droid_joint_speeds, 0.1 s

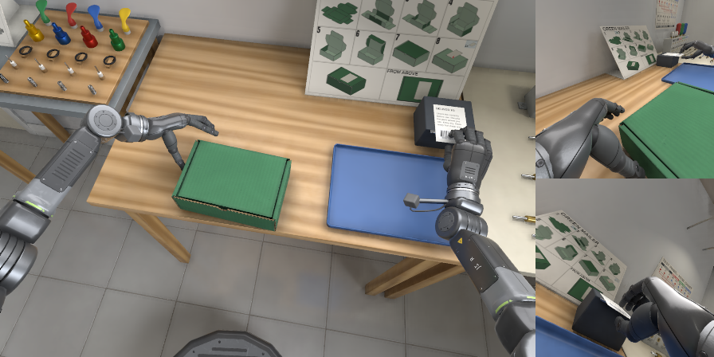R joints 63 60 -91 59 -68 -38 162, 660 -562 879, 82 -20 -54, 52 -12 84, 18, tips 16 31 123, 21 64 125, 4 65 124, -12 67 121, -27 69 109. L joints 66 18 -55 46 100 -55 -21, 640 47 853, -21 -51 -83, -81 56 -14, 96, tips 15 12 123, 21 -105 125, 4 -107 126, -13 -107 122, -28 -104 103. Torso joints 269. Base. Camera 213 -151 1528, 46 3 -89, 4 -100 -1

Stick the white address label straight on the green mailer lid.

[0.00, -0.06, 0.02, -0.07, 0.05, 0.02, -0.05, 0.75, 0.000, 0.000, 0.000, 0.000, 0.000, 0.000, 0.000, 0.000, 0.000, 0.000, 0.000, 0.000, 0.000, 0.000, 0.000, 0.00, 0.00, 0.00, 0.00, 0.00, 0.00, 0.00, 0.00, 0.000, 0.000, 0.000, 0.000, 0.000, 0.000, 0.000, 0.000, 0.000, 0.000, 0.000, 0.000, 0.000, 0.000, 0.000, 0.000, 0.000, 0.000, 0.00]
